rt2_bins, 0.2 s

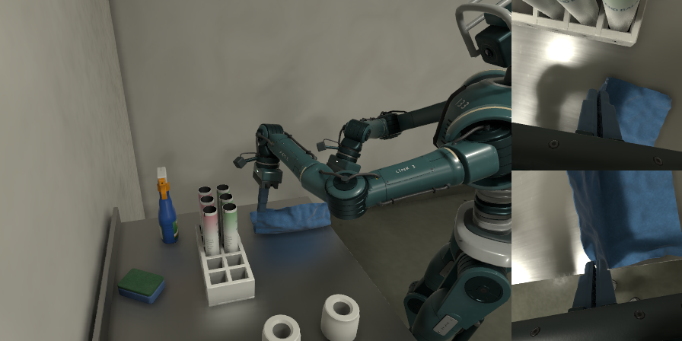R 395 166 108, 14 43 -89, 71 -67 -21, 2. L 547 314 106, -3 26 -97, 67 -72 -21, 3. Camera 131 1067 668, 44 -77 -46, -86 -50 0

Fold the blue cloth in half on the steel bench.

0 145 112 123 135 141 128 249 143 111 123 145 129 125 245
